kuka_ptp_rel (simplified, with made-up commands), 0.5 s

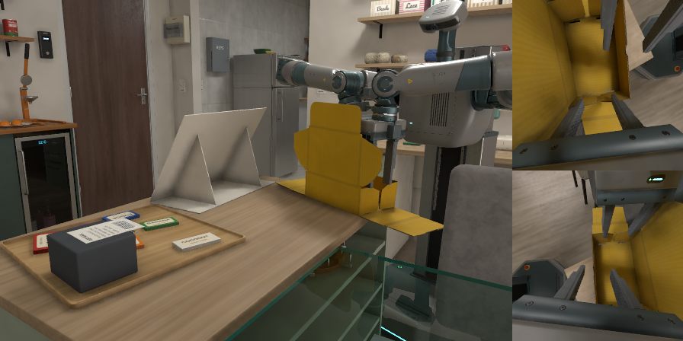R joints 101 23 -99 111 94 -58 12, 548 56 113, 7 40 -91, 97 -25 -3, 61. L joints 100 35 -101 99 98 -81 -29, 621 167 88, 1 -3 -100, -100 4 -1, 66. Torso joints 580. Base. Camera 1507 824 345, -57 -79 -21, -81 59 0

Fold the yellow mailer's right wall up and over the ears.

R: PTP_REL {A1 5.39, A2 10.36, A3 -5.39, A4 2.26, A5 3.25, A6 -7.56, A7 27.99}
L: PTP_REL {A1 0.02, A2 0.04, A3 0.02, A4 -0.02, A5 0.04, A6 -0.01, A7 -0.06}
L: GRIP(66.2)
